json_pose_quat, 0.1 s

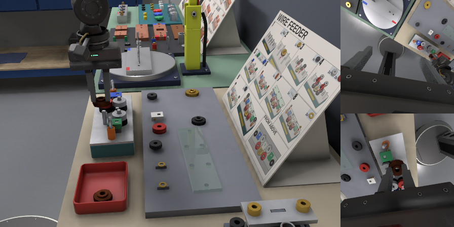R 341 -311 133, 0 0 -100, -96 28 0, 21. L 457 -10 447, 0 0 -100, 0 -100 0, 110. Camera 196 -1110 504, 33 82 -47, 93 -38 -2
{"right": {"position": [0.341, -0.311, 0.133], "rotation": [0.003, -0.601, 0.799, 0.000], "gripper": 0.021}, "left": {"position": [0.457, -0.010, 0.447], "rotation": [0.000, -1.000, 0.000, 0.000], "gripper": 0.110}}

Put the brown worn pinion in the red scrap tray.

{"right": {"position": [0.330, -0.348, 0.134], "rotation": [-0.001, -0.601, 0.799, 0.000], "gripper": 0.018}}
